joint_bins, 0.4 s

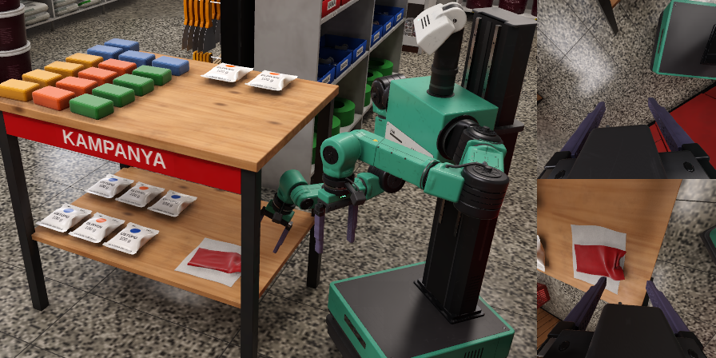R joints -5 -9 -6 98 -22 -77 135, 436 -223 430, 30 -18 -94, -72 60 -35, 73. L joints 101 59 -93 124 97 -95 -15, 418 191 698, -1 6 -100, -98 -19 0, 78. Torso joints 464. Camera 986 1228 1502, -31 -82 -48, -94 35 2

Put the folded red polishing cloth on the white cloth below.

106 133 90 106 68 135 143 238 128 128 128 128 128 128 128 250 128
